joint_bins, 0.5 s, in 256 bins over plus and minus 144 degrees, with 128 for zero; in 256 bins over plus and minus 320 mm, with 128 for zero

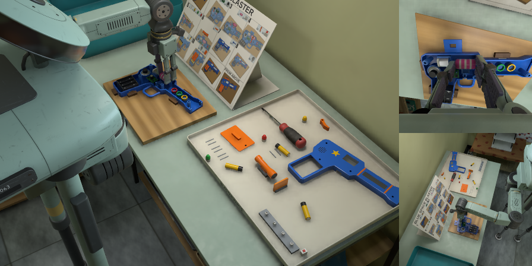R joints -91 105 84 103 75 92 -16, 612 302 64, 0 1 -100, 5 -100 -1, 42. Torso joints 555. Base. Camera -41 -734 1004, 43 56 -71, 78 -62 -3

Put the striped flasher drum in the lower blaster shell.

128 128 128 128 128 128 128 119 128 128 128 128
